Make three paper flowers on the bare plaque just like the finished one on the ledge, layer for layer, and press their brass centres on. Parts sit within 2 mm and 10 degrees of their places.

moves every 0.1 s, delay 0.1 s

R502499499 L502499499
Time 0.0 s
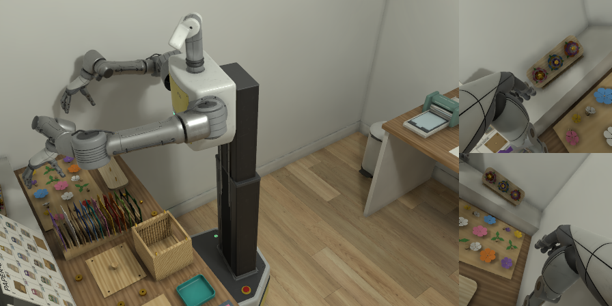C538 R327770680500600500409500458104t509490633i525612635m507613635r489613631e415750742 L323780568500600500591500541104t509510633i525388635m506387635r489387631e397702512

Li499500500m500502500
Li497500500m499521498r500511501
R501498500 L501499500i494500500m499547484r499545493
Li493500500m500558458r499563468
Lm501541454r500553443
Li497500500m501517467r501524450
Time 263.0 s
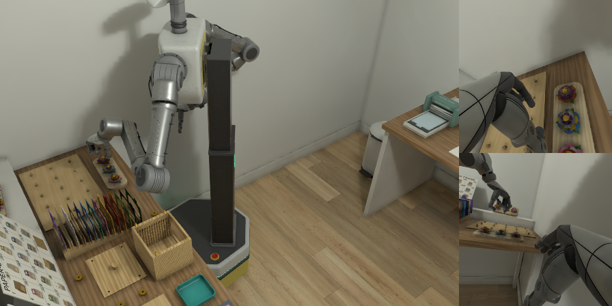C538 R422823715466578448413453488104t509490633i525612635m506613635r489613631e522745780 L357805634500600501588500452024t515477622i517422624m506453580r489457571e429767551

done
